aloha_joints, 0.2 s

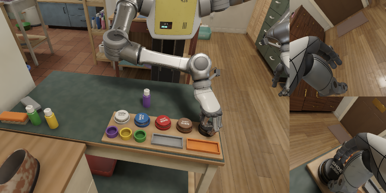R joints 74 23 -79 90 39 -68 74, 699 94 841, 2 1 -100, 95 30 2, 49, tips 13 19 134, 25 84 135, 7 83 135, -11 47 60. L joints 98 96 -122 131 41 -43 85, 565 401 922, 0 0 -100, -100 -9 0, 42, tips 14 -21 134, 25 -80 135, 7 -80 135, -12 -81 131. Torso joints 650. Base. Camera 1193 -137 1376, -78 -2 -63, -2 100 0
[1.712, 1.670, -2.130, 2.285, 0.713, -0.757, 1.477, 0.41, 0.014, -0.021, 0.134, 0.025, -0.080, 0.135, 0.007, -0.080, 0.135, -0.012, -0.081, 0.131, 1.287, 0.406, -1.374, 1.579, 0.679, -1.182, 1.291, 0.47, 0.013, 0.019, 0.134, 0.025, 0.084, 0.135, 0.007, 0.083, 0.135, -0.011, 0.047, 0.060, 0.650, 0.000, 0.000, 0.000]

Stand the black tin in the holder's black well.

[1.712, 1.670, -2.130, 2.286, 0.713, -0.757, 1.477, 0.41, 0.013, -0.021, 0.134, 0.025, -0.080, 0.135, 0.007, -0.080, 0.135, -0.012, -0.081, 0.131, 1.287, 0.405, -1.375, 1.578, 0.679, -1.182, 1.291, 0.32, 0.012, 0.032, 0.132, 0.025, 0.078, 0.135, 0.007, 0.077, 0.134, -0.011, 0.047, 0.060, 0.650, 0.000, 0.000, 0.000]
